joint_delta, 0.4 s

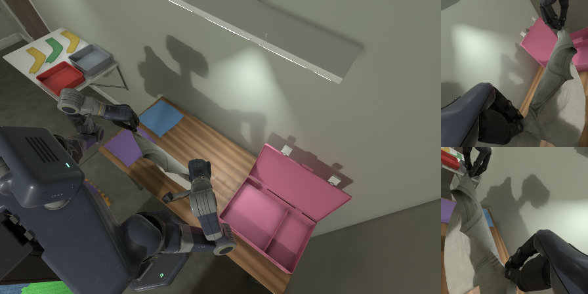R joints 47 55 -19 132 84 -114 8, 351 -171 389, 18 16 -97, 69 69 24, 0, tips 16 40 125, 22 51 126, 8 49 126, -13 47 121, -27 49 109. L joints 43 55 -18 132 82 -115 10, 353 162 391, 17 -17 -97, -69 68 -24, 0, tips 15 -39 125, 22 -51 126, 2 -48 125, -13 -47 122, -27 -49 109. Torso joints 605. Base. Camera 126 -399 1161, 43 25 -87, 59 -81 6

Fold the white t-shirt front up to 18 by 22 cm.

R599579502541654541597500t504536481i497478489m498490494r500500500l500500500 L592580506543656535604501t505464481i497523489m503509495r500499500l500500500 T498 B500500500
